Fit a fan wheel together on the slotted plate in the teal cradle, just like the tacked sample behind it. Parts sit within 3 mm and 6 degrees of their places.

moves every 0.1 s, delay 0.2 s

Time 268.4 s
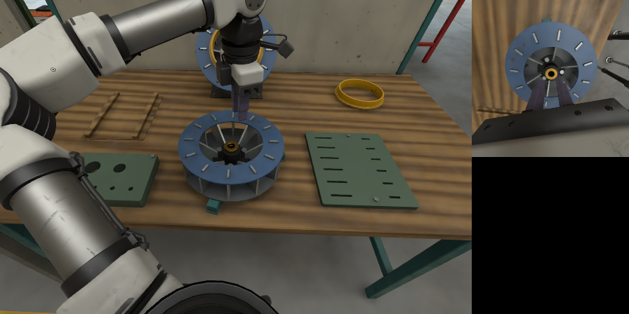C547 R502582356500600500535500406024e434539299

B500495497
B501489493
R501501500 B502483489
B502477485
B502472482
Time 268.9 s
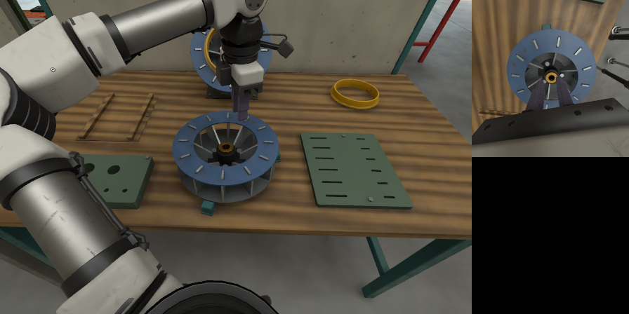C547 R502582356500600500535500406024e433539299

B502468479
B502465476
B502462474
B502459473
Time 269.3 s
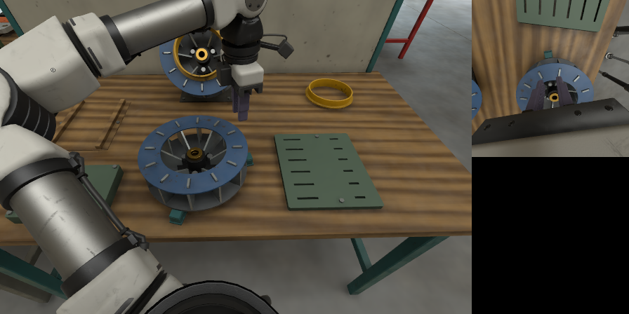C547 R502582356500600500535500406024e431539298

B502457472
B503457472
B503458472
B503459473
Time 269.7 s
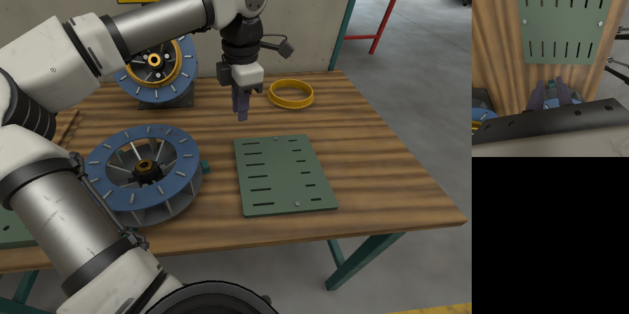C547 R502582356500600500535500406024e434539299

B502461474
B502464476
B502467478
B502471481
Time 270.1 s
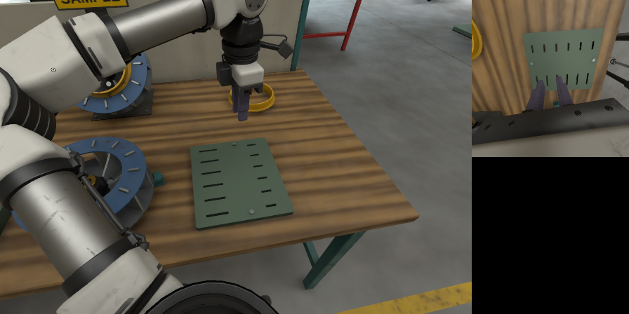C547 R502582356500600500535500406024e431539298

B502476484
B501481487
B501487491
B500493495
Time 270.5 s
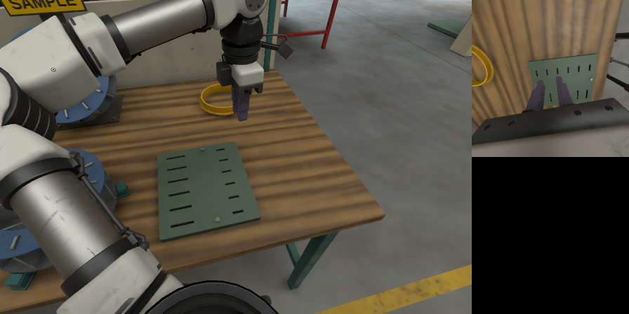C547 R502582356500600500535500406024e432539298

hold
hold
hold
hold
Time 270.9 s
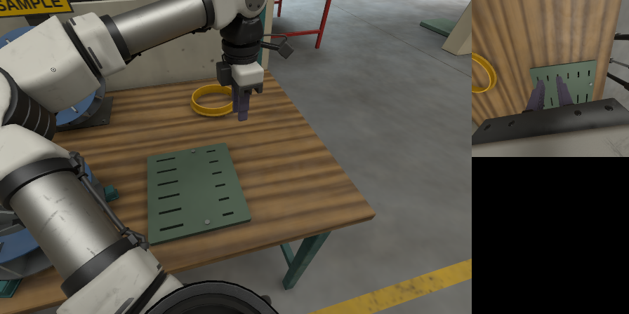C547 R502582356500600500535500406024e434539299

hold
R498501509
R495503519
R493505529
R491507537
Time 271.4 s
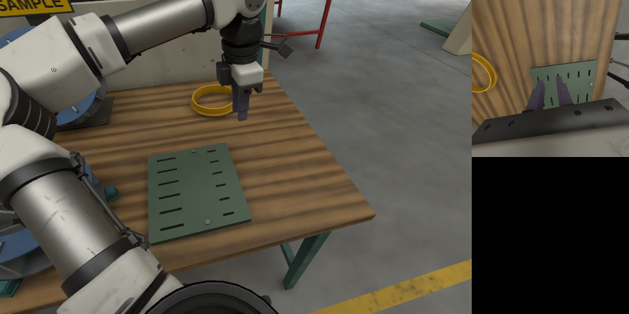C547 R502582358500600500535500406024e434539300

R489509544
R487511548
R487513549
R487516548
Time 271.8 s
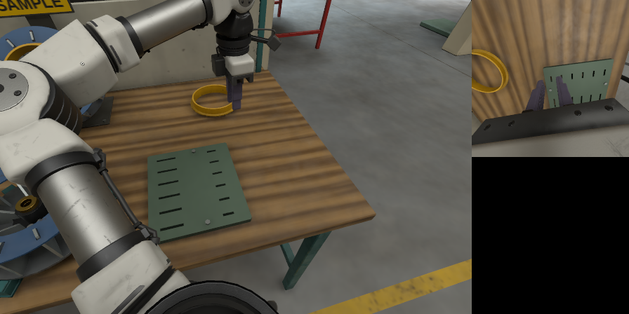C547 R498585373500600499535499406024e439543307

R487519547
R488521545
R489524542
R491527537
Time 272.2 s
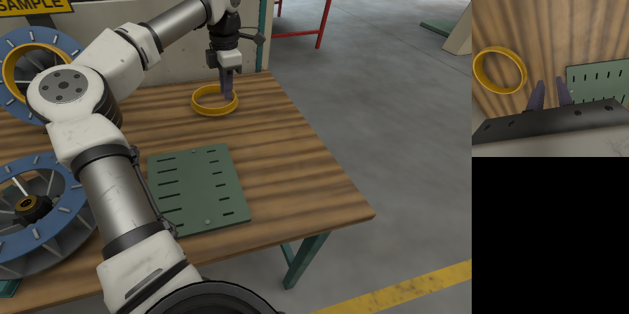C547 R492591393500600499535499406024e448549317

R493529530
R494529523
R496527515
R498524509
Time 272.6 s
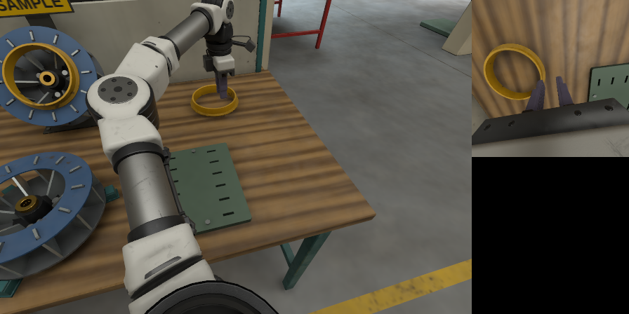C547 R488604410500600499535499406024e459558326

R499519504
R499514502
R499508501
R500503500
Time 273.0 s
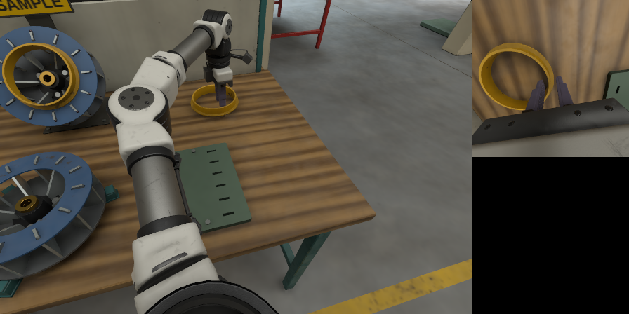C547 R487613413500600499535499406024e460562327

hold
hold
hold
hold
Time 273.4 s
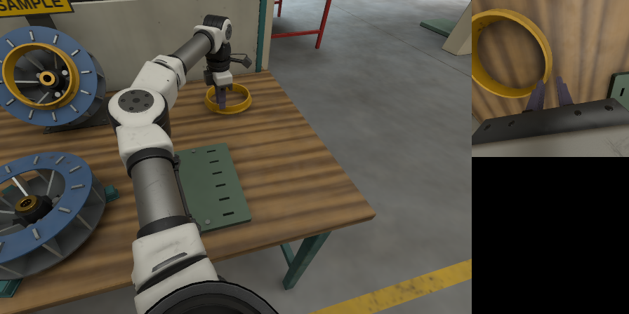C547 R487615413500600500535500406024e460563327

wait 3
R504500501500502500500
R508500503500503500500
R512500504500505500500
R515500505500506500500
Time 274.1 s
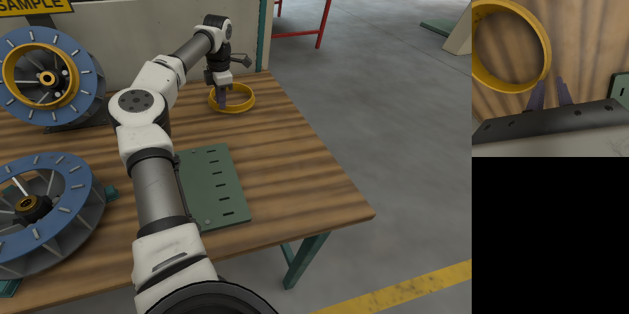C547 R488615413500600500534500406024e460563328

R516500505500507500500
R516501505500507500500
R514503504500506500500
R511504503500505500500
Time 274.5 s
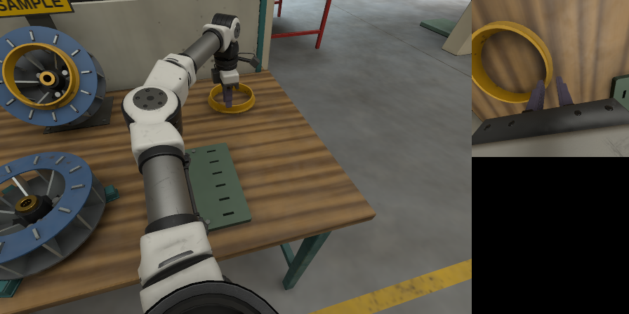C547 R493615415500600500526500403024e465563330

R507507502500503500500
R505509502500502500500
R503510501
R501510500
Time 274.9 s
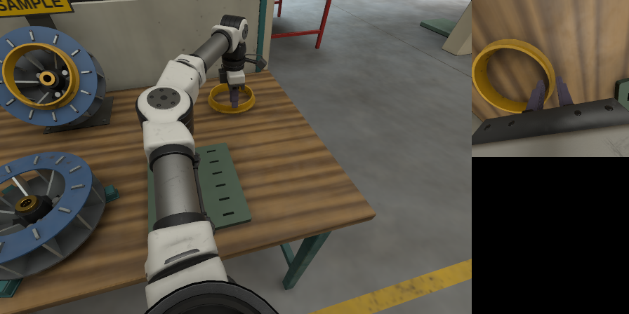C547 R498616417500600500519500402024e470564331

R499509500
R499507500
R500505500
R500504500
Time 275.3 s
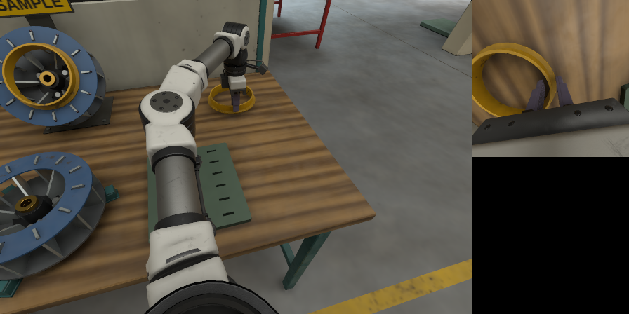C547 R499621417500600499518499402024e470567332

hold
hold
hold
hold
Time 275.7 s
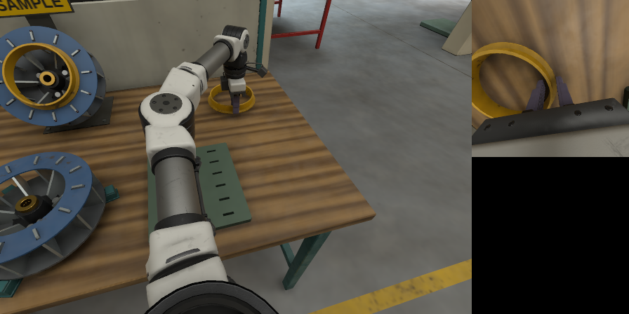C547 R499622417500600500518500402024e470567332

hold
hold
hold
R500500500500500500476
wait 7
R500500500500500500500
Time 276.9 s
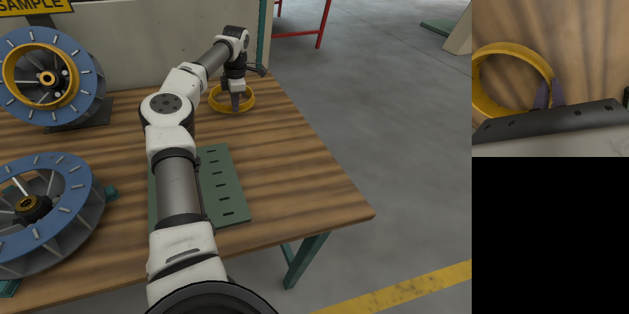C547 R499622417500600500518500402005e469567332

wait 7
R500499500
R500497500
R500494500
R500491500
R500489500
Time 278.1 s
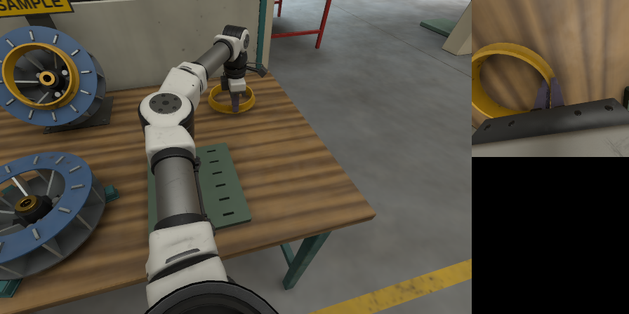C547 R499622417500600499518499402005e469567332

R499488501
R499485501503500501500
R500485501
R501488501503500500500
